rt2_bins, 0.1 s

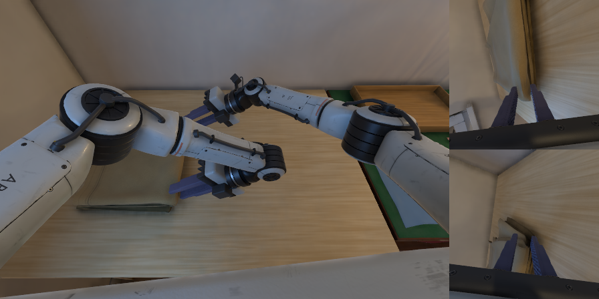R 620 68 844, 16 81 -56, -2 -57 -82, 30. L 372 92 846, 8 82 -57, -6 -56 -82, 30. Base. Head -6 54. Camera 142 -7 1345, 58 -6 -81, -10 -100 0

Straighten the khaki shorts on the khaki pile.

0 128 124 130 128 128 128 195 128 124 130 125 128 128 195 128 128 128 128 128
